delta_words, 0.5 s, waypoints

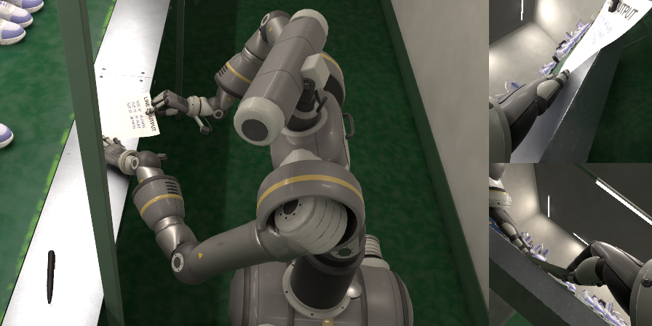R -164 1084 1197, -88 44 -17, -42 -90 -12, 0, tips 12 34 106, 14 44 106, 5 37 56, -8 34 50, -18 33 46. L -252 1149 1041, -31 93 22, 67 38 -64, 27, tips 47 -87 62, 22 -122 79, 3 -130 83, -15 -123 81, -33 -104 71. Camera 1910, 8 73 68, 99 -11 0

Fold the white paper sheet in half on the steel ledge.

R left 16 up 38 near 4 tipaway 5 tipright 21 open 1t501512496i502489496m500501496r500501497l500501497 L down 4 near 1 tipnear 1 tipright 1 close 4t499499500i500503503m501504502r500502502l500500500
